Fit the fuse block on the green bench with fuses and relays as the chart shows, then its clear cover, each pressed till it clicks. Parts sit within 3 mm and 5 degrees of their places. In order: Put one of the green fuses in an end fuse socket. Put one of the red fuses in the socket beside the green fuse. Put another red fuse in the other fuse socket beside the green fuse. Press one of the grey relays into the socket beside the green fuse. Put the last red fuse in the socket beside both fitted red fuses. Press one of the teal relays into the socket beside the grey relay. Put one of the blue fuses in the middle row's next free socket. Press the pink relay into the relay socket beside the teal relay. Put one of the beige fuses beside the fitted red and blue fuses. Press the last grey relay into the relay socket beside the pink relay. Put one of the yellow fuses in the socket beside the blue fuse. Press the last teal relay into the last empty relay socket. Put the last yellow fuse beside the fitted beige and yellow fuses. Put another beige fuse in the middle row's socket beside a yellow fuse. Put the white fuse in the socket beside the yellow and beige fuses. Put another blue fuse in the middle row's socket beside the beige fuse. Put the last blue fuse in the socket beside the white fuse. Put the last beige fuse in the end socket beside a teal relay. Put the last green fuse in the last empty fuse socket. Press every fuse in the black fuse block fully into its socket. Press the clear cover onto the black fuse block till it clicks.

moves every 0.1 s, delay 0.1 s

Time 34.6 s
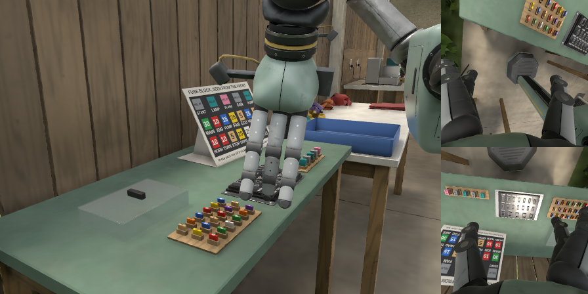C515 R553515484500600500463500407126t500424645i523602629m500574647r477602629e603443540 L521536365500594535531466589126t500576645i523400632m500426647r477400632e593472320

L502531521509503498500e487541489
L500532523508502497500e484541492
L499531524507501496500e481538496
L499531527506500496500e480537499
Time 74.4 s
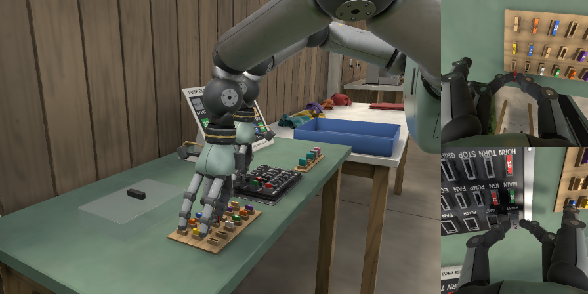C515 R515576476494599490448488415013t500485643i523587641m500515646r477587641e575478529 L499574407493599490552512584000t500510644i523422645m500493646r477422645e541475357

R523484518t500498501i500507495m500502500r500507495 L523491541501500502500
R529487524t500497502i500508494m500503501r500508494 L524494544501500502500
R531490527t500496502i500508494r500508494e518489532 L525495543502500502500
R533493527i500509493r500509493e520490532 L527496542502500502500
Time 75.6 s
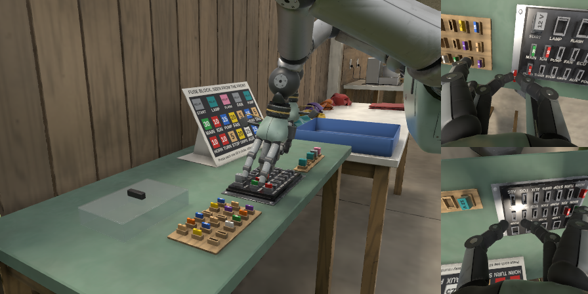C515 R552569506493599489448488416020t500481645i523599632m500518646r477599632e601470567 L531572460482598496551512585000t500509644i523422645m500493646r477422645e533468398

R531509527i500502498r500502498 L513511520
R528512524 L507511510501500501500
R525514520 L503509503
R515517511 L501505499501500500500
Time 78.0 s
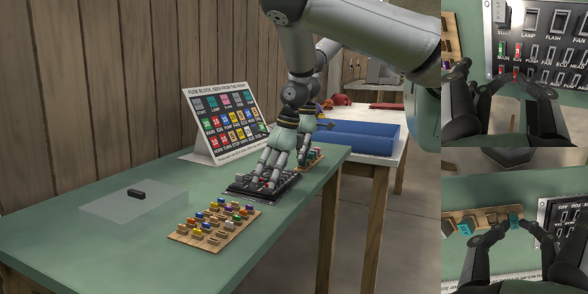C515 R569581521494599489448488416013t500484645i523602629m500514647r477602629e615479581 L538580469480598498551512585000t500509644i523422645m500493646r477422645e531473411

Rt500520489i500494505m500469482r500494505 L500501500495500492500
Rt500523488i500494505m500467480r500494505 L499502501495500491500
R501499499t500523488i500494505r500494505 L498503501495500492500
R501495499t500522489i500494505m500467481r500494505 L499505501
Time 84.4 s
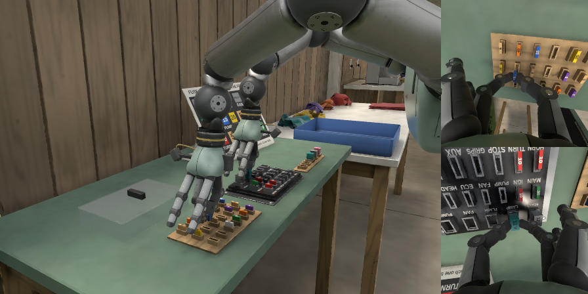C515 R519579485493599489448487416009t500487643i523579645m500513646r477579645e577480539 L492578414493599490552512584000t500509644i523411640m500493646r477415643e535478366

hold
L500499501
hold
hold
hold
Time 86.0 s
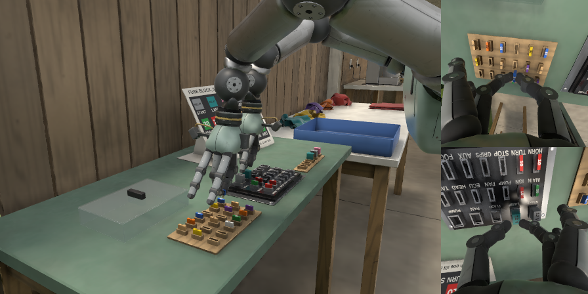C515 R523572489494599490448488416013t500485643i523579645m500516646r477579645e581474543 L504571435489599492552513585000t500509644i523412641m500493646r477416643e533473376

R535488536t500496502i500514492m500502501r500514492 L526496543502500502500e494495531
R536491537i500514492m500502501r500514492 L526498542502500502500e495497532
R537494535t500497501i500513491r500513491 L526499542502500502500e496498535
R539496535i500511492m500501500r500511492 L526500543502500502500e500492541
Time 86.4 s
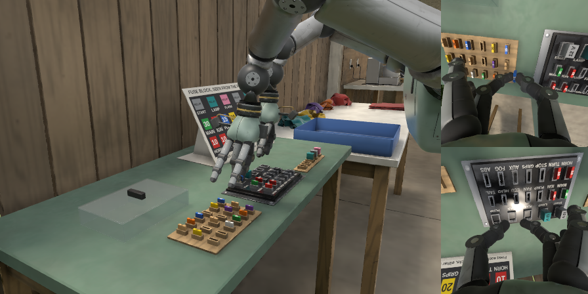C515 R538568504493599489448487416019t500482645i523594636m500518647r477594636e594471560 L515570453486599494551512585000t500509644i523412641m500493646r477416643e532470390

R540497536i500508493r500508493 L526502543502500502500e503490545
R539498537t500499500 L526504542502500503500e503495543
R537500537i500502498r500502498 L525506540e503501542
R535501536i500504496r500504496 L522508536502500502500
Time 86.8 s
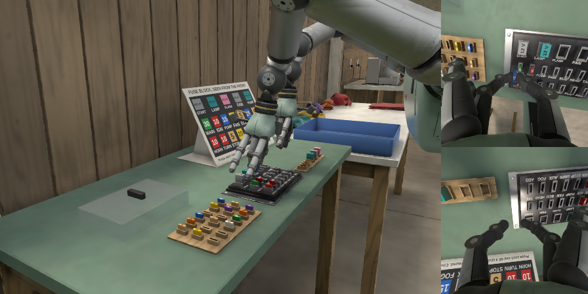C515 R555568521493599489448487416020t500480645i523599633m500518646r477599633e612471575 L526572472482598496551513585000t500509644i523412641m500493646r477416643e533467409

R536502535i500504496r500504496 L518511528
R537502535e544508523 L513512518501500501500
R537503535i500504496r500504496 L507511509
R537504535i500504496r500504496 L503510503
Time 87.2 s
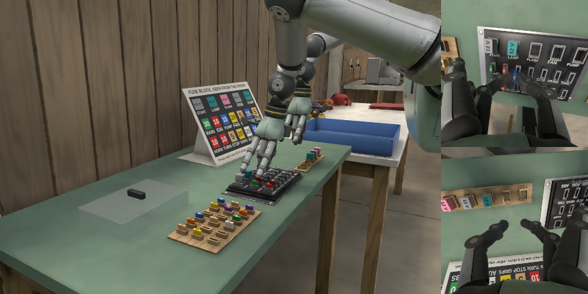C515 R571569537493599489448487416021t500480645i523599633m500518646r477599633e633475586 L532577482481598497550512585000t500509644i523412641m500493646r477416643e534471420

R537506536i500504496r500504496 L501506499
R536507535
R534510532e544523509
R529513527 L501499499
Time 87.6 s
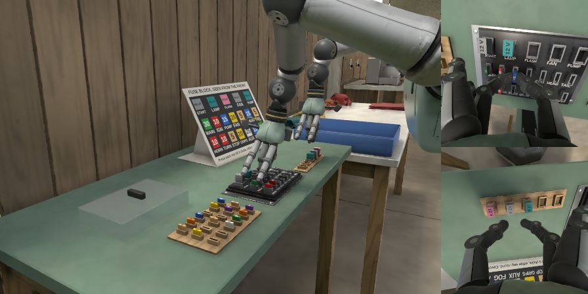C515 R587573552493599489448487416021t500480645i523598633m500518646r477598633e655486593 L532578482481598497551512585000t500509644i523412641m500493646r477416643e534472420

R518516516i500504496r500504496
R507518506
R501515500
R500509499
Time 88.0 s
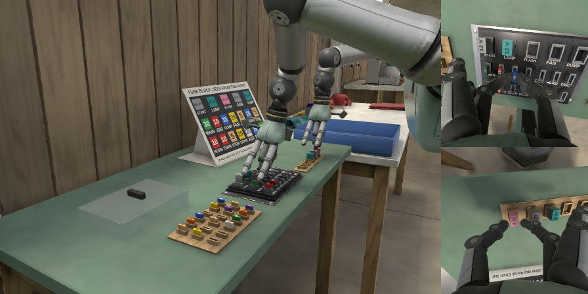C515 R591580557494599489448487416021t500480645i523598633m500518646r477598633e661491594 L532578482481598497551512585000t500509644i523412641m500493646r477416643e534472420

R501503499i500504496r500504496
hold
hold
hold
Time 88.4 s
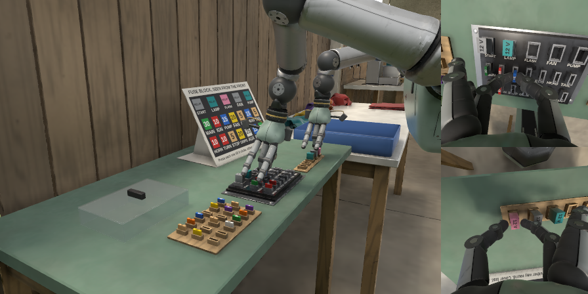C515 R592581557494599489448488416021t500480645i523598633m500518646r477598633e661492594 L532578482481598497551512585000t500509644i523412641m500493646r477416643e534472420

Ri500504496r500504496
Ri500506494
R500499498 L500500498
R499499497 L500500497
Ri500504496r500504496
hold
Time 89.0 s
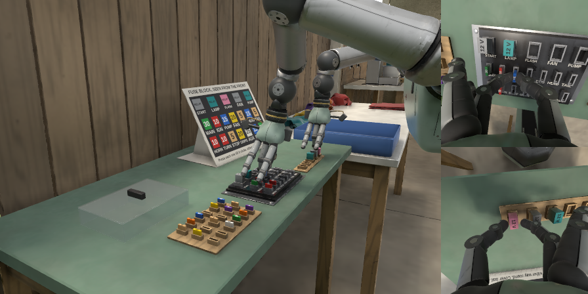C515 R591581556494599489448488416021t500480645i523599632m500518646r477598633e660491594 L532579481481598497551512585000t500509644i523412641m500493646r477416643e533472420

hold
R501500499t500501500m500499500r500505495 L501502499
Rt500505500m500495500 L502504499
R501500499i500504496 L502504499
Rm500495500 L501503498
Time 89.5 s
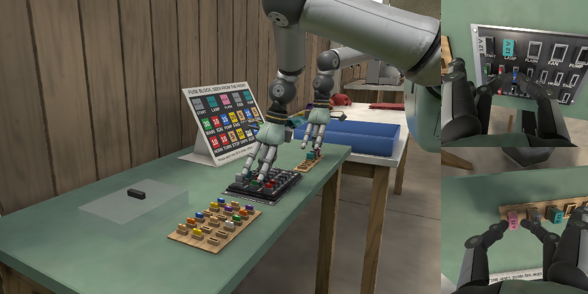C515 R591581556494599489448488416017t500482645i523598633m500516647r477598633e660492594 L532580481481598497551512585000t500509644i523412641m500493646r477416643e533473420

Rm500495500 L502502497
Rt500504498m500493497r500504496 L504501497
Rt500513494i500501499m500480490r500502498 L502500498498500496500
Rt500522489i500498501m500469482r500499501 L499501500495500492500
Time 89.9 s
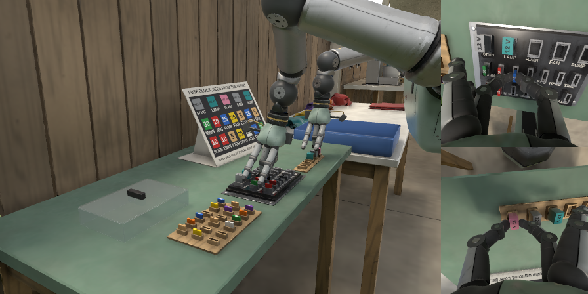C515 R591581556494599489448488416012t500484645i523598633m500513647r477598633e660492594 L533581481481598497551512585000t500509644i523412641m500493646r477416643e533473420

Rt500523488i500496503m500468481r500496503 L498502501494500491500
Ri500495504r500495504 L498503500495500492500
R501495498i500497502r500495504 L499506500
R500491498t500522489i500498501r500495504 L499509500
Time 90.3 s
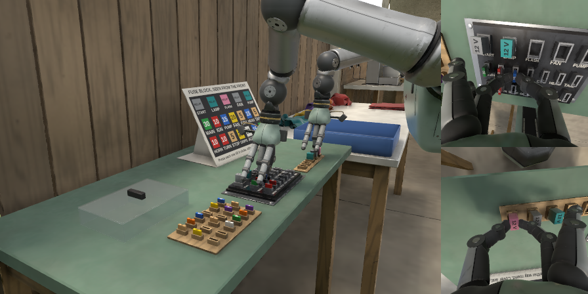C515 R591581556494599489448488416009t500485644i523591639m500512646r477593637e660492594 L532581482493599490552513585000t500509644i523412641m500493646r477416643e533475423

R500487498 L500508499
R499485499i500497502
R499483500i500495503
R500484499
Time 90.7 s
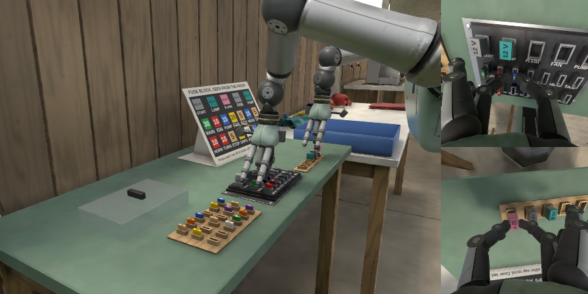C515 R591576556494599489448488416009t500486644i523589640m500512646r477588641e661490593 L532582482493599489552513585000t500509644i523412641m500493646r477416643e533476424

R500490499
hold
R500499499i500498501
R500499499
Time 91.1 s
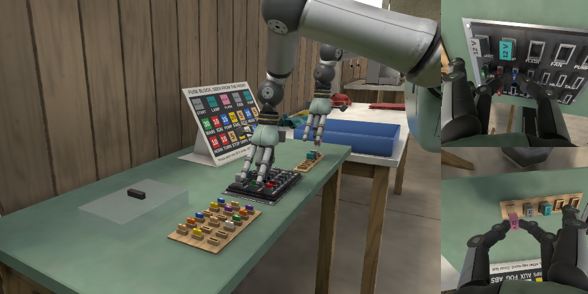C515 R591572556494599489448488416009t500486644i523584642m500512646r477587641e661490593 L532582482493599489552513585000t500509644i523412641m500493646r477416643e533476424

R500498499 Lt500484492m500526485r500496498
R498494497i500498501e497494499 L501505499t500494498m500510496r500499499
R495491493e493488498 L501503499t500501500m500500501r500501500
R487490485501500501500 L500501499m500500501r500501501
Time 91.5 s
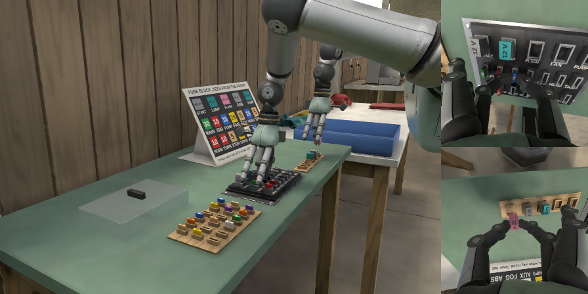C515 R590571555494599489448488416009t500486644i523582643m500512646r477587641e660487593 L532582482493599489552513584000t500509644i523412641m500492646r477416643e533476424

R479490476 L500498499t500501500m500501500r500503502
R473492469501500501500 L500489498t500501500m500500499
R468494464501500502500 L497479495t500503500i500497498m500498499r500498499
R465495463e449478484 L488478482t500503500r500495497
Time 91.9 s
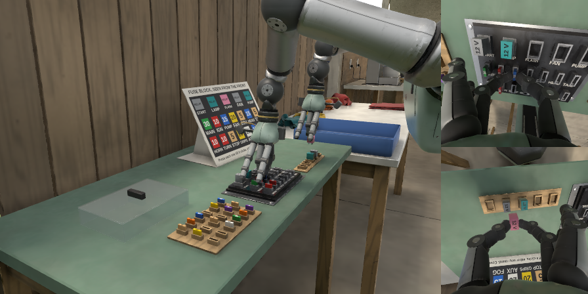C515 R578567543492599491448488415009t500486644i523582644m500512646r477587641e643478589 L531577481493599489552513585003t500511644i523412641m500491646r477417644e534473422

R463496463501500502500e449479481 L478482469i500493495m500497500r500490494
R463496464501500502500e451485478 L472488460i500492494r500489493
R464496465500500502500e455490477 L471492458i500492494r500487490
R465497464500500503500e456492474 L472494458t500501501i500492494
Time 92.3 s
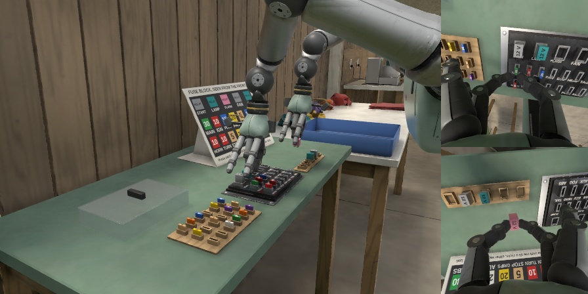C515 R561566528490599493448488415009t500486644i523582644m500512646r477587641e621470580 L519572466493599490552512585008t500514644i523404635m500488646r477407637e532469406

R466499464501500503500 L472496459i500494495r500493494
R467500464 L471498458i500496496r500495496
R466501465501499502500 L470499459i500497497m500499500e502500472
R466503466501500502500 L471500460
